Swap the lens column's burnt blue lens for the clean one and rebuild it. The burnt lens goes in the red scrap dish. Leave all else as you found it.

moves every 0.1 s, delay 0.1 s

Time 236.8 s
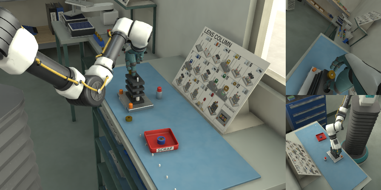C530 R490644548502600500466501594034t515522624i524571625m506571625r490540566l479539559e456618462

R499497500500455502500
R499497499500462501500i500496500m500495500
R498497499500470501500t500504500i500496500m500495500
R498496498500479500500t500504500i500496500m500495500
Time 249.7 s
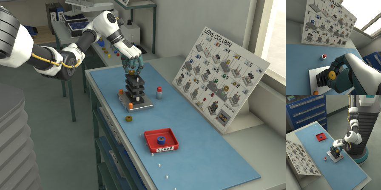C530 R490644549500600500596500473029t513524624i525568626m505567625r490542557l478542551e431610483

R499498499500441500500t501501500l500499503
R499497499501439500500l501498504
R499498499501439500500r500500502l501499503
R499498499501439500500r500500502l501499503
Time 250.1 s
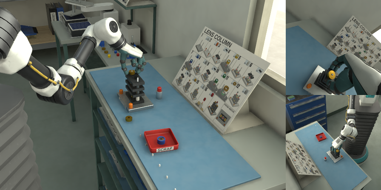C530 R489644548500600499591500540034t514522624i524571626m506571626r490540563l478540556e433623470

R499498500500439500500l500500502
R499497500501439500500
R498497500501438501500
R499498499500439501500
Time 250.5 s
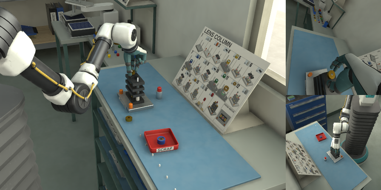C530 R490644548501600500521500598034t515523624i524571626m506571626r490540566l479539559e448624461

R499497500500442501500
R499497500500446502500t500504500i500494500m500494500
R498496500500454502500
R499496499500461501500t500504500i500494500m500494500
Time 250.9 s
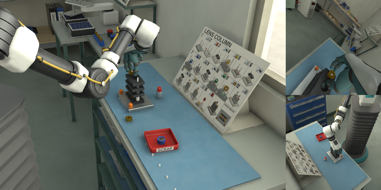C530 R490644548501600500445501583032t515523624i524570626m506570626r490540566l479539559e460611467

R498497498500467500500t500504500i500494500m500494500
R498497498500476500500i500494500m500494500
R498497498500485500500t500504500i499499499m500499499
R499498498500493500500t500504499i499497499m500498499
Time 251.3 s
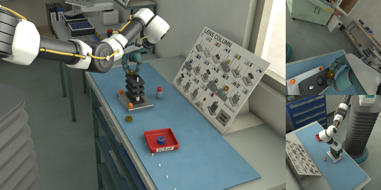C530 R490644549500600500413500550022t515527624i525564626m506563626r490540566l479539559e462596479

Rt501508498i499495498m500497498r500501498l500500498
Rt501511497i499492498m500494498r500500497l501500497
hold
R498497498r500500497l501501497
